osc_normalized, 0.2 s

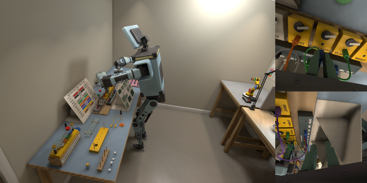R 361 -89 177, -33 61 -72, -89 -45 3, 21. L 441 120 88, -30 -4 -95, 13 -99 0, 11. Base. Camera -166 1584 995, 14 -86 -49, -98 -21 8

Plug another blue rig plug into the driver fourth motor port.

[0.000, 0.000, 0.000, 0.000, 0.000, 0.000, 0.62, 0.034, -0.005, 0.010, 0.000, 0.000, 0.000, 1.00, 0.000, 0.000, 0.000]
